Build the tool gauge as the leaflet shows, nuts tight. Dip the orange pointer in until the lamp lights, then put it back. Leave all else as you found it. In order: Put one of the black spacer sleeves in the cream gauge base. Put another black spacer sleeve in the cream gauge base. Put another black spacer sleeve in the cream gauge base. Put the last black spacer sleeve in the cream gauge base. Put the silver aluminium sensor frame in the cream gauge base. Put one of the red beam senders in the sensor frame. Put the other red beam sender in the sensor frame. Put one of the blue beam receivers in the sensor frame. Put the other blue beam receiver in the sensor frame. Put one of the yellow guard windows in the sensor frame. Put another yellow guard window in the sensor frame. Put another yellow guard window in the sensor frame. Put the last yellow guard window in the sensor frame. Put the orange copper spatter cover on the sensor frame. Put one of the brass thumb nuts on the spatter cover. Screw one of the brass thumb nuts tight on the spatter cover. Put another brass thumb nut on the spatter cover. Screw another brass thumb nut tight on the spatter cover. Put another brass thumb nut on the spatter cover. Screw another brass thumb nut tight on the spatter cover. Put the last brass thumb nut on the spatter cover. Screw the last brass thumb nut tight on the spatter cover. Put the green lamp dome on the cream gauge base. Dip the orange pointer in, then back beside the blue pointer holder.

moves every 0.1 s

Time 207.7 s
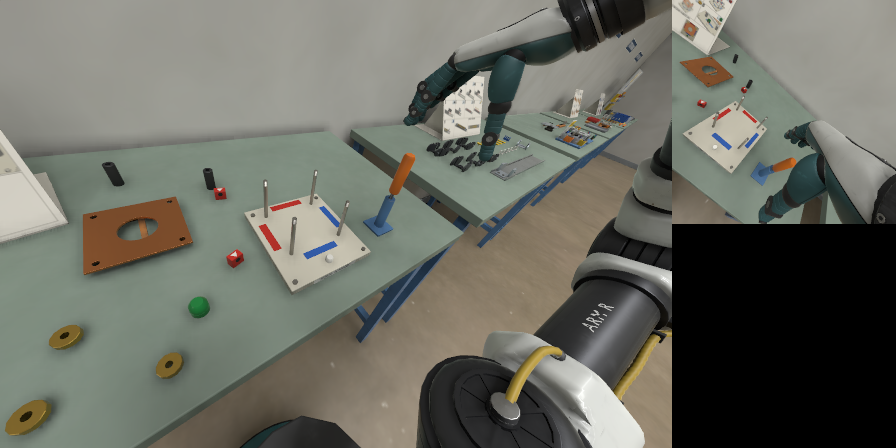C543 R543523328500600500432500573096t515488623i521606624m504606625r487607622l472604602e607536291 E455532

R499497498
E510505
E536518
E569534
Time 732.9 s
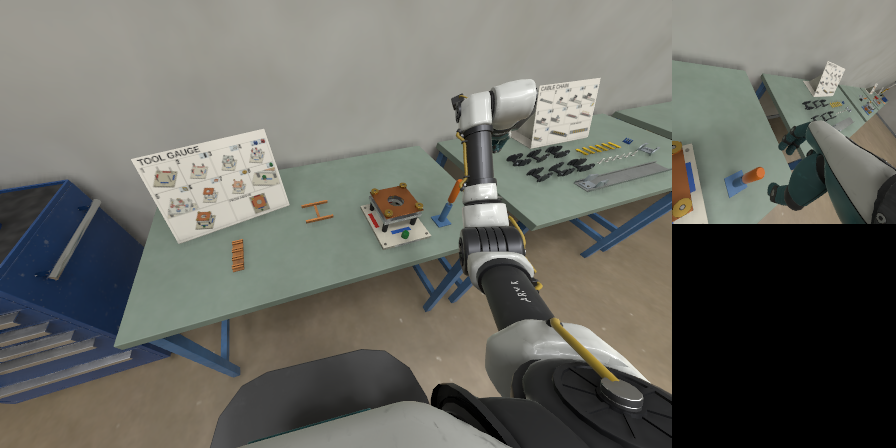C549 R601594395500600500559500581050t514515624i524579625m507580625r490540566l478539559e571589310 E488548

done
